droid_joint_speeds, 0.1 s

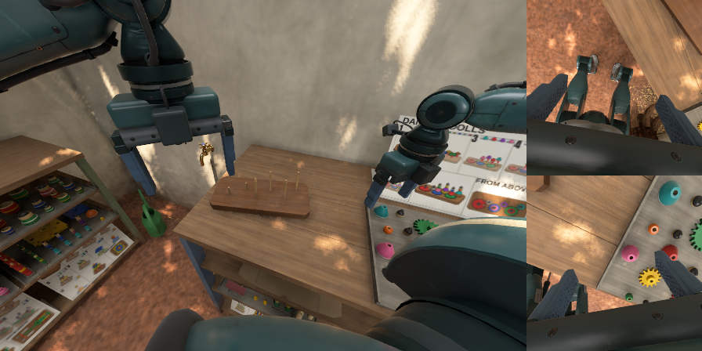R joints 38 117 -36 129 110 -81 25, 267 -422 184, 0 0 -100, -8 -100 0, 96. L joints 110 12 -75 96 -67 106 -89, 352 -14 312, 0 0 -100, 0 -100 0, 110. Torso joints 404. Base. Camera 109 -33 484, 72 -30 -62, -39 -92 0

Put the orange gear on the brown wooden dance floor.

[0.30, 0.50, -0.92, -0.10, -0.04, 0.45, -0.47, 0.18, 0.00, 0.00, 0.00, 0.00, 0.00, 0.00, 0.00, 0.00, 0.000, 0.000, 0.000, 0.00]
